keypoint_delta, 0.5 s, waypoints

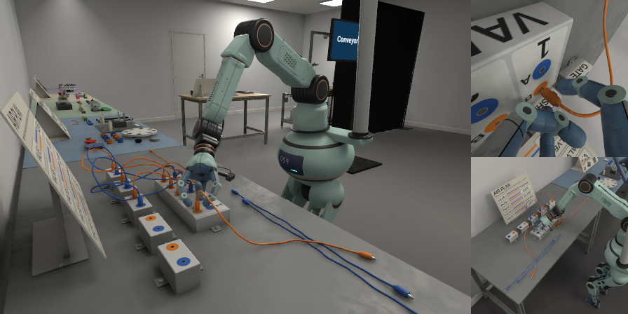R -93 332 657, -3 58 -81, -3 -82 -58, 33, tips 0 29 101, 21 8 142, -22 8 143. Base. Camera 390, 0 30 95, 100 -1 0

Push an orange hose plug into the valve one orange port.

R500499500500495496500506504t500500501i495501504m507500504
